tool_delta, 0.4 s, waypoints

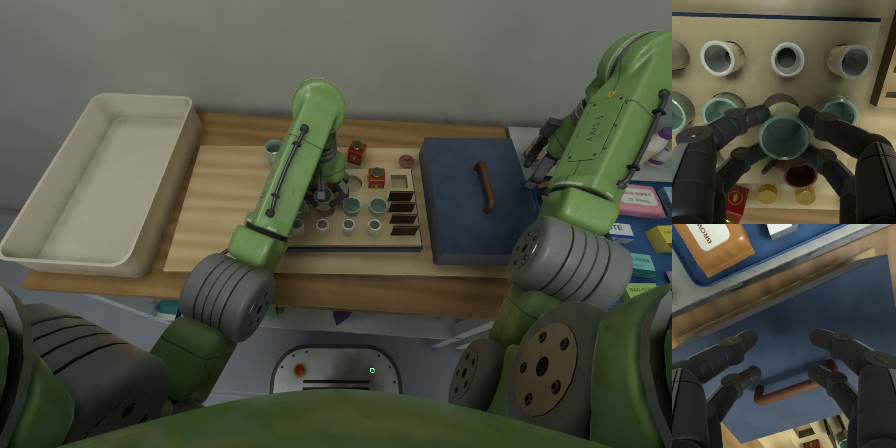R 420 520 389, 0 100 0, -40 0 -92, 44, tips 18 -30 147, 18 30 147, -18 30 147, -18 -30 147. L -29 583 380, 0 100 0, -100 0 0, 24, tips 18 20 146, 18 -20 145, -18 -20 146, -18 20 146. Base. Head 0 62. Camera 682, 0 88 47, 100 0 0

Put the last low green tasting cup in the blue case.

R499500499500500500501t500500500i500500500m500500500r500500500 L501497517501499500486t500496498i500506498m500507498r500493498 B500500500 E501500
